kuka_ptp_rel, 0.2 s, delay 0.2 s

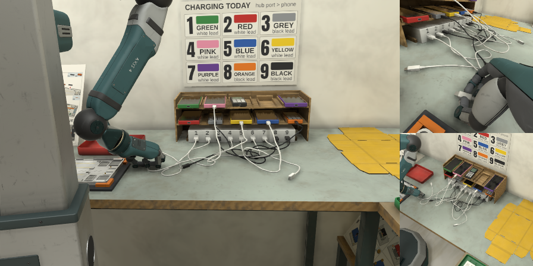R joints 58 93 127 -87 47, 249 -241 817, 54 -4 -84, -7 -100 0, 2, tips 18 34 106, 19 58 108, 6 43 73. Torso joints 854. Base. Camera -644 -262 1178, 95 -14 -29, -15 -99 -3

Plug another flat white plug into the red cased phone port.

PTP_REL {A1 -0.33, A2 2.05, A3 -1.73, A4 -3.18, A5 3.80}
GRIP(0.9)
